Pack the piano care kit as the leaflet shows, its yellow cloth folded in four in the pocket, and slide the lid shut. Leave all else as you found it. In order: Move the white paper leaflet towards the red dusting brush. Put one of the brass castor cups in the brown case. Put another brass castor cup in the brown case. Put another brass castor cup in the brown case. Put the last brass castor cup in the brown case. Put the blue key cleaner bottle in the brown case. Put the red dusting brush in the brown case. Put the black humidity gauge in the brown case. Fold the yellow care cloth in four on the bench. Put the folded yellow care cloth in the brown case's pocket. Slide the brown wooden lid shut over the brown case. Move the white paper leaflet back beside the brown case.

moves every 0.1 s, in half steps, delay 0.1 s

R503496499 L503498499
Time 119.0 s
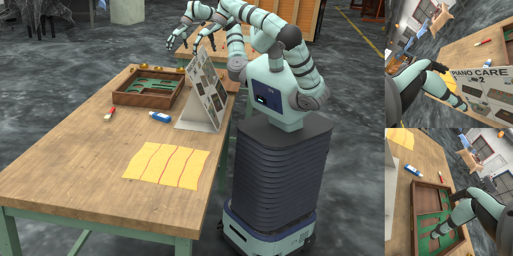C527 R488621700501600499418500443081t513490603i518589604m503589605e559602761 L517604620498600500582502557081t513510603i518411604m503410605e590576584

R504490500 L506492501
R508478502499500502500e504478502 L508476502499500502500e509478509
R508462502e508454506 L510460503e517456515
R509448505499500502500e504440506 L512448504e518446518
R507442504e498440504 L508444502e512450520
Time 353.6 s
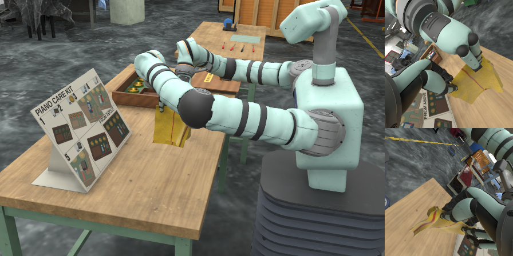C527 R500628531501600499482499402000t512530605i517541605m504543606e541616607 L479630533502600502483503401000t513471605i518458605m503459605e507589448

L503494499
hold
hold
hold
hold
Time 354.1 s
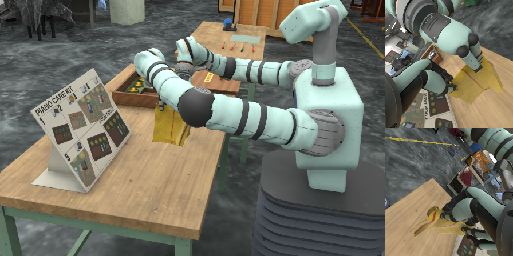C527 R500627531502600499482499402000t512530605i517541605m504543606e541615607 L479629533502600502483503401000t513471605i518458605m503459605e507589448

hold
hold
hold
hold
hold
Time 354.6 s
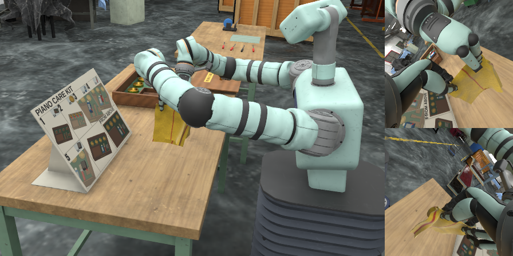C527 R500627531502600499482499402000t512530605i517541605m504543606e541615607 L479629533502600502483503401000t513471605i518458605m503459605e507589448

hold
hold
hold
hold
hold
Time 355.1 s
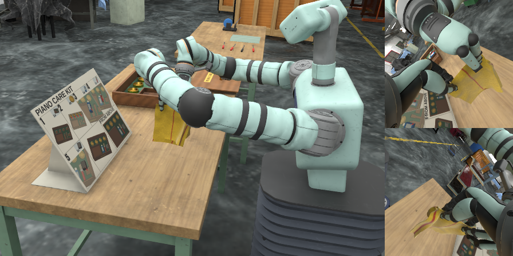C527 R500627531502600499482499402000t512530605i517541605m504543606e541615607 L479629533502600502483503401000t513471605i518458605m503459605e507589448

hold
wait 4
B500498500
B502492500
B503485500
B504478500
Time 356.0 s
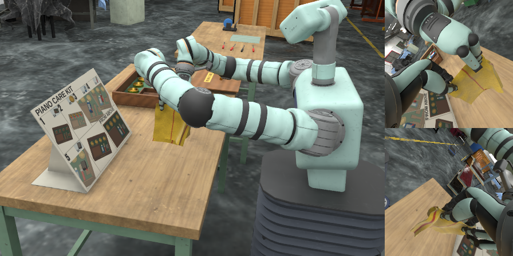C527 R500627532501600499482499402000t512530605i517541605m504543606e541615608 L479629534502600503483503402000t513471605i518458605m503459605e507589449

B506471500
B507464500
B508458500
B510452501
B511447501
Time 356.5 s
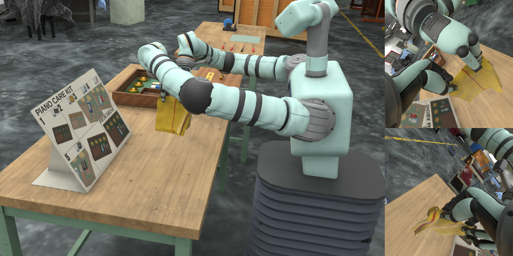C527 R500627555502600499482499402000t512530605i517541605m504543606e541615632 L480629557502600503483503401000t513471605i518458605m503459605e508589473

B511443500
B512439500
B513436500
B513434500
B513432500
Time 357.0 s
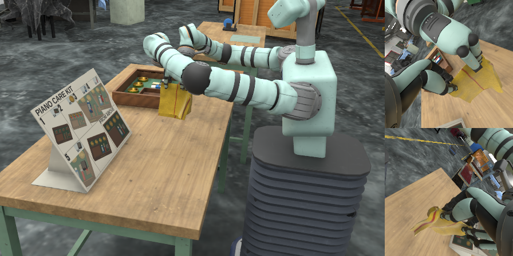C527 R501627590502600499482499402000t512530605i517541605m504543606e541615666 L480629592502600503483503401000t513471605i518458605m503459605e508589507

B514431501
B514430501
B513431500
B513433500
B513435500
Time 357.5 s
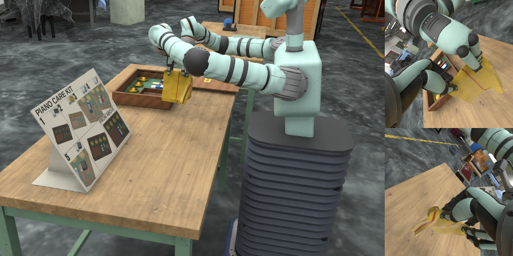C527 R501627625502600499482499402000t512530605i517541605m504543606e542615698 L481629628502600502483503401000t513471605i518458605m503459605e509589538

B512438500
B512442501
B511446501
B510450500
B509456500
